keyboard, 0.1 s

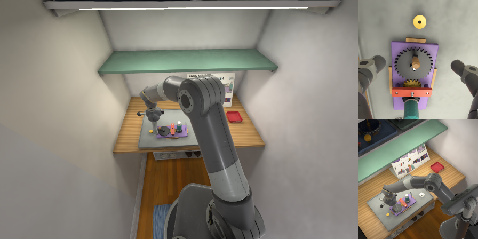R -163 679 541, -1 100 7, -10 -7 99, 105, tips 0 -65 176, 30 122 159, 0 64 178, -30 125 157. Base. Camera 786, 0 75 66, 100 0 0

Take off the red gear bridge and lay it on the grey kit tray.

> d24 r1 k1 e1 z7
